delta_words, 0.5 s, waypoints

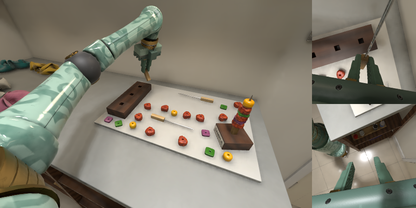R 517 155 45, -36 90 23, 55 0 84, 44. L -50 246 608, -17 96 24, 79 -2 61, 15. Base. Head 38 37. Camera 404, 0 60 80, 100 0 0

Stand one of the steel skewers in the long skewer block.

R right 0 L left 8 down 3 away 8 tipaway 8 cw 20 tipleft 4 close 15 B500500500 E500500
